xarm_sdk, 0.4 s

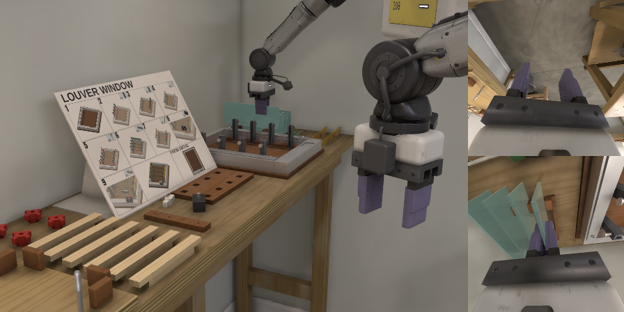R 252 -745 94, 0 0 -100, 56 83 -1, 4. L 265 400 200, 0 1 -100, -57 82 1, 52. Base. Camera 527 1003 453, -10 -95 -28, -99 10 0
right.set_servo_cartesian([252.4, -744.6, 93.9, -179.7, -0.1, 146.1])
right.set_gripper_position(40)
left.set_servo_cartesian([265.5, 400.4, 200.3, 179.7, 0.4, -144.9])
left.set_gripper_position(472)
base.move(0.0, 0.0, 0.0)

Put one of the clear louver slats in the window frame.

right.set_servo_cartesian([256.1, -741.6, 153.5, -179.8, -0.1, 148.6])
right.set_gripper_position(17)
left.set_servo_cartesian([265.7, 400.4, 200.3, 179.7, 0.4, -144.9])
base.move(0.1, 0.2, 0.0)
